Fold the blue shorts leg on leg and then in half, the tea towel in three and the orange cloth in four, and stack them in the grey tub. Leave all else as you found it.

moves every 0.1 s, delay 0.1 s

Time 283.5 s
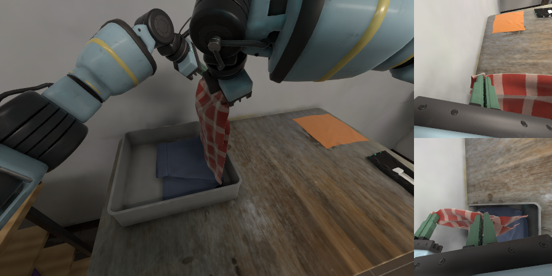C540 R512549343519580557539547421004e575512289 L500549388561564546522542412002e432539298 E500540

R481511495 L481510495e474509497
R481509494 L480510495
R481510494499500501500 L481510495
R481510495 L481509495
R480510495499499501500 L481510495500500501500
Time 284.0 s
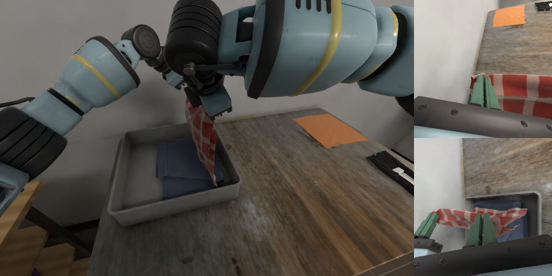C540 R503555341518581556539547421004e568515291 L491555386561564546522542412002e420545297 E500540

R480510495 L480510495
R481510495500499501500 L480510495
R481511495500499502500 L481511495499500501500
R481511495 L481512495
R482512496499500501500 L482512495500500501500
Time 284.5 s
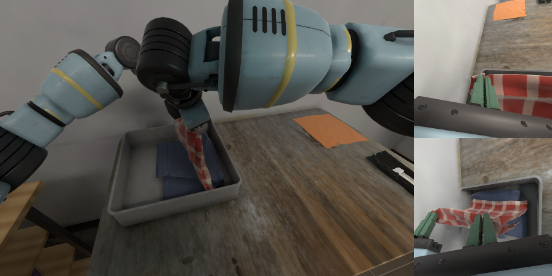C540 R492561338515582556539547421004e560517293 L480561383560565546522542412002e410550295 E500540

R483513496499500501500 L482513495
R484514496499499501500 L483514496500499501500
R484514495 L484514496e485506493
R484515495500499501500 L485515496499500501500e487506493
R484515496500500502500 L484515495499500501500e487506493
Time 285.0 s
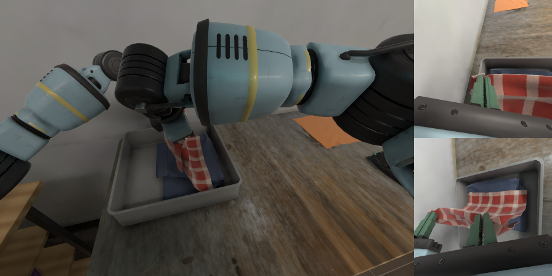C540 R484567336513583555539546421004e552521293 L472567381559566547522543412002e401555291 E500540

R485516496 L485516496
R486516496500499501500 L486517496500500501500
R488514497 L490514497500500501500
R493509498 L493509498
R497505499 L497504499
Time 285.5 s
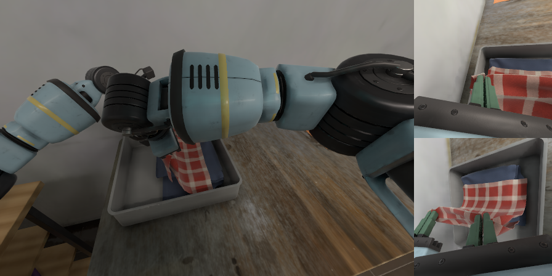C540 R475576334511583555539547421004e546526294 L463576379558567547522542412002e395559288 E500540

R499501500
R500500500
hold
hold
hold
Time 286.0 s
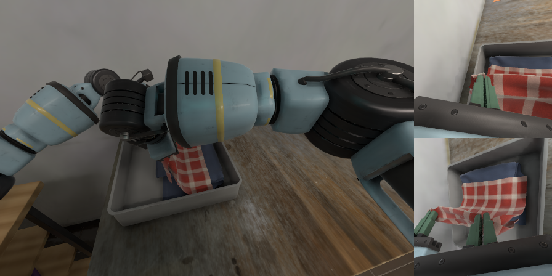C540 R474577334511583555539547421004e544527294 L463578378557567547522542412002e395560287 E500540

hold
hold
hold
hold
hold
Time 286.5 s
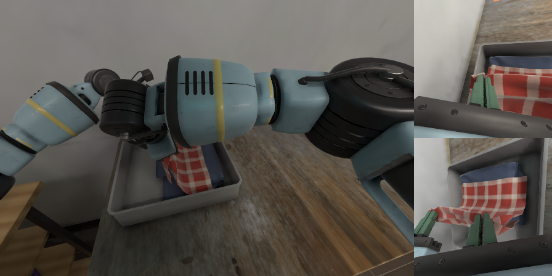C540 R474577334511583555539547421004e545527294 L463577378557567547522542412002e395560287 E500540

hold
hold
R497503499499500500500 L497504499500500501500
R494508499 L494508498
R492513498499500501500 L492513498499499501500
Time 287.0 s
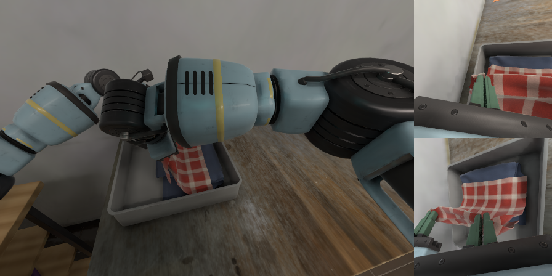C540 R474578334511583555539547421004e544527294 L462578378557567547522543412002e394560287 E500540

R492516497498500501500 L492517499499499502500
R495519498 L496519500499499503500
R500520500498500500500 L500519500499498504500
R506518502497501501500 L506519501499498505500
R510517503496501501500 L510517502498498505500
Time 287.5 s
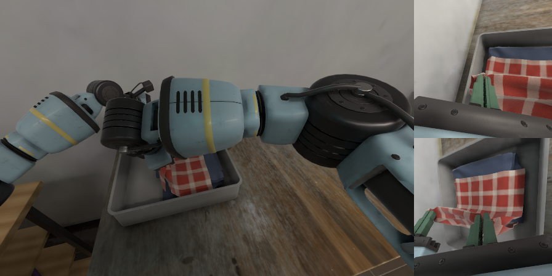C540 R471587333511585552539545420004e541532294 L460587378553571547522542412002e393563286 E500540

R512516503496501500500 L512516503497497505500
R512515502497502500500 L512515504498497505500
R512514502497502500500 L513515503498498504500
R512515503497501501500 L513515503498498504500
R513515503498501501500 L513515503498498504500
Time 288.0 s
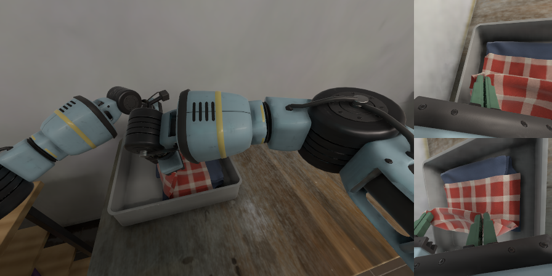C540 R477595334511588546536540416004e546537296 L466596379545577546523540411002e400564289 E500540

R515514504498501500500 L514514503498498504500e516497508
R514513503498501500500 L514513503497499504500
R514513504498501500500 L514512503497499504500
R514513504497501501500 L514512503498498504500
R515514504497502501500 L514513504498498504500
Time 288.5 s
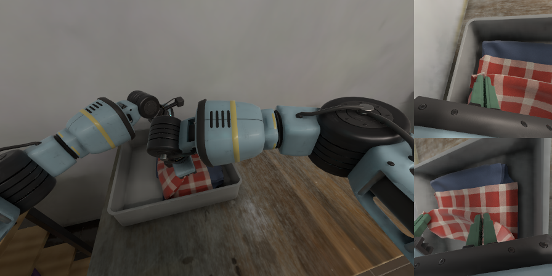C540 R484603336511590543535537414004e553541297 L473603381537582544522538410002e410563293 E500540

R514513504497502501500 L514513504497498504500
R514513504497501500500 L515513504497498504500
R514512504497501500500 L515513504497498504500
R514513504497502501500 L514513504497498505500
R514513503497503501500 L514513503497499505500
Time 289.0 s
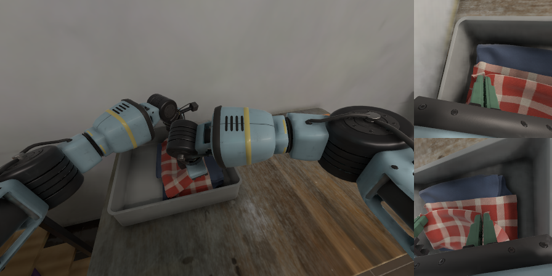C540 R492610338511592537532532411004e559545298 L481610383530586541523535409002e423563296 E500540

R513513503497503500500 L513513503498499504500
R510511503497503500500 L510510503498499503500
R507508502 L507507502499499502500
R504504501499501500500
L501502500
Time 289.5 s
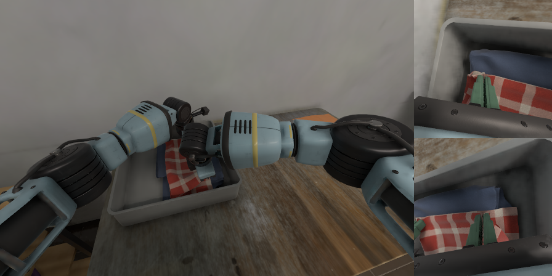C540 R498616340512594532527528408004e563548297 L487616385523590538523533408002e436563297 E500540

L500501500499500500500
hold
L500499500
hold
hold
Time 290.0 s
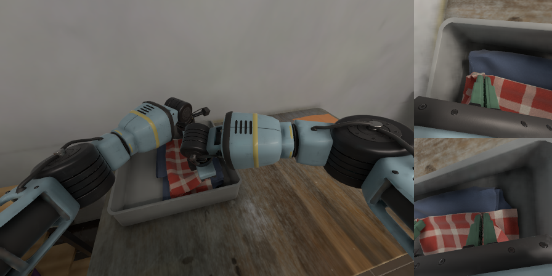C540 R498616340512594532527527408004e563548298 L487617385522590537523532408002e437563297 E500540

R500501500497500500500 L500501500
R500502501495500500500 L500503500499500501500
R500503501492500500500 L500504500
R500504500491500500500 L500504500499499502500
R500506499490500501500 L500505500499499502500
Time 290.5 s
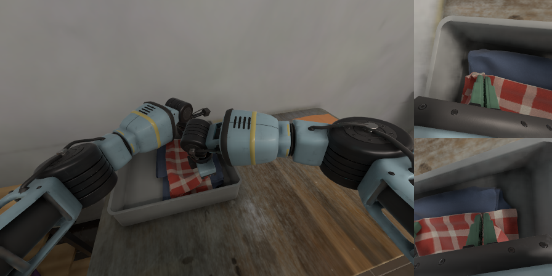C540 R499617340513596525527521406004e562549297 L487617385522590537523532408002e439562297 E500540

R500506498491499501505 L501504500499499502515
R501504498493499500500 L499503501499500502506
R501503497496500500507 L499501502499500501506
R501502496 L500501502
R501502496499500500507 L500501502500500500505
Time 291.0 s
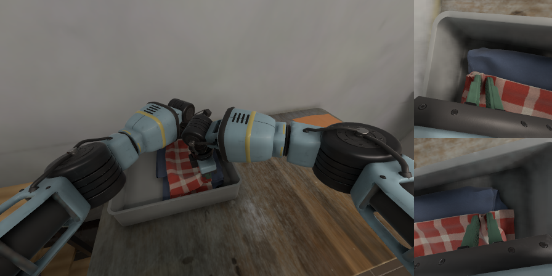C540 R499620339512599511528508404016e560552297 L487619385518592535523531408012e444562296 E500540

R501502497 L500501502
R501502497499500500507 L500500502500500501505
R501501497 L499500502
R501501496500500500508 L499500502500499500505
R501501496 L499500502
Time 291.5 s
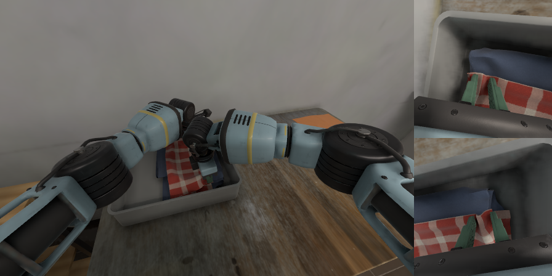C540 R499620337511599510528506404036e561552297 L487620386517592535523531408026e447561296 E500540

R501501496500500500507 L499500503500500500505
R501501497e502496500 L500500503
R501501497500500500505 L500500502500500500506
R500499497 L499500502e513496498
R501498497 L499499502e510495497
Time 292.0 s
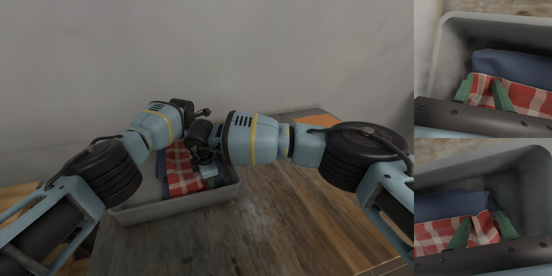C540 R500621335511599510528507404050e562551297 L486620387518592535523531408037e453559295 E500540

R501495498 L500496501e500498500
R500492500501500501500 L500493501501500501500
R499492500 L500493501
R500491500501500500500 L499493501501500500505
R500491500 L500492500501500500500
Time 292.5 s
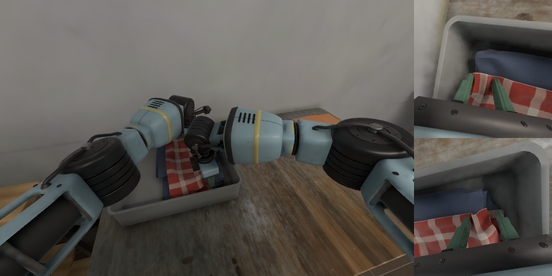C540 R500617334511599511528508404050e564550297 L486617388517592536523532408037e452558296 E500540

R500491500501500500500 L499493500
R500491500 L500492500501500500500
R500491500 L500492500501500500500
R500491500501500501500 L500493500
R500492500 L500493500501500500503
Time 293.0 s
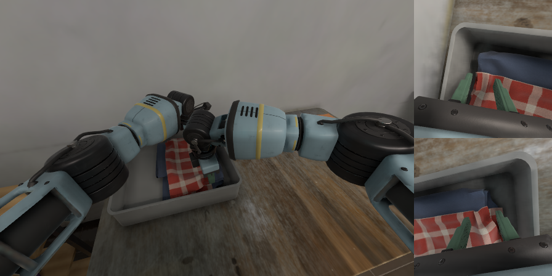C540 R500613335511599513528509404050e564547297 L486613388517591538523533409042e446558297 E500540

R501494500 L500494500
R500496500 L500497500500500500495
hold
hold
hold
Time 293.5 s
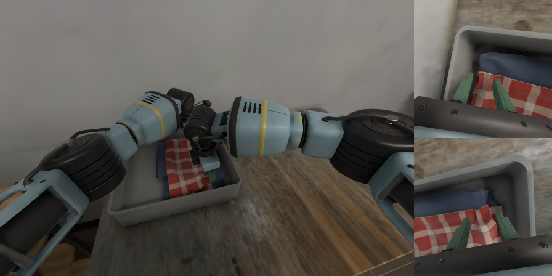C540 R500610335510599513528510405050e565545297 L486610388517591538523534409040e445557297 E500540

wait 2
R499501502499501500503 L500497499
R498503504499501500496 L499495499
R497506506498501501500 L498493499
R497508508497501501492 L498492499
R497508509497501501500 L498490498
